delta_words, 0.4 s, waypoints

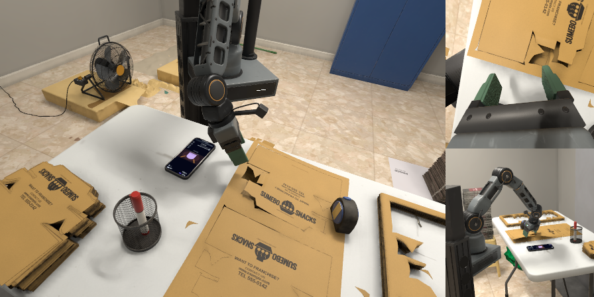R 73 443 497, 48 87 -9, 2 -11 -99, 76. Camera 514, 4 66 75, 100 -7 0

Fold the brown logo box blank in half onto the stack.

R left 34 down 6 near 17 tipaway 4 cw 25 tipright 11
